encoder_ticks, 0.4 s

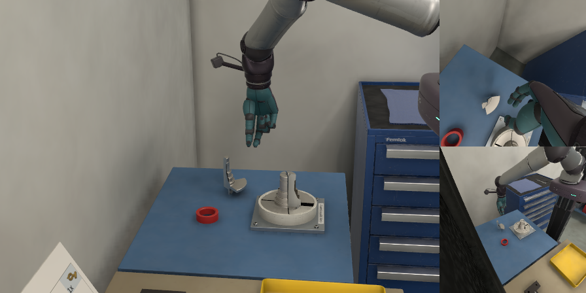R joints -2 70 -55 90 63 53 34, 485 -264 134, 16 51 -85, -26 -81 -53, 24, tips 15 28 124, 23 66 125, 6 67 125, -10 40 66, -21 39 60. Torso joints 888. Base. Camera 576 1156 690, -1 -93 -37, -100 2 -3
2027,2847,1425,3078,2770,2648,2440,24,15,28,124,23,66,125,6,67,125,-10,40,66,-21,39,60,888,0,0,2048

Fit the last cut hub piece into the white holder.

1978,2812,1458,3104,2736,2484,2163,23,15,28,124,23,66,125,6,66,125,-10,40,66,-21,39,60,888,0,0,2048
